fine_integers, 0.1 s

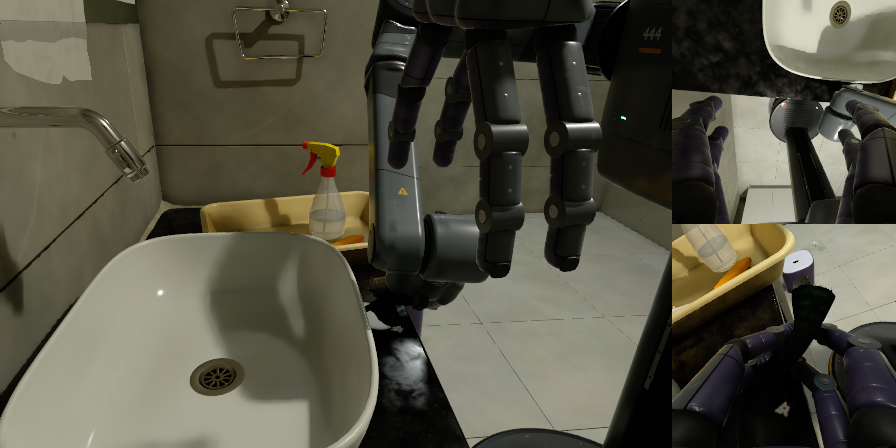R 425 -98 35, -2 -75 -66, -95 22 -22, 0, tips 22 8 171, 22 27 173, -22 -4 172, -22 -22 174. L 500 259 339, 0 -7 -100, 9 -99 7, 151, tips 22 88 176, 22 -88 176, -22 -88 176, -22 88 176. Camera 634 570 446, -11 -91 -39, -99 11 3
42536,-9777,3472,14397,-20183,8981,0,2226,849,17057,2211,2715,17323,-2211,-444,17208,-2211,-2248,17370,49993,25932,33910,30704,1319,-89,15130,2211,8760,17589,2211,-8767,17586,-2211,-8767,17586,-2211,8768,17585

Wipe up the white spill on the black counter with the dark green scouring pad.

42718,-13542,3457,14409,-20188,8961,0,2243,2182,16221,2211,307,16412,-2211,-3106,15450,-2211,592,16092,49993,25951,33911,30709,1319,-86,15130,2211,8762,17588,2211,-8770,17584,-2211,-8769,17584,-2211,8770,17584
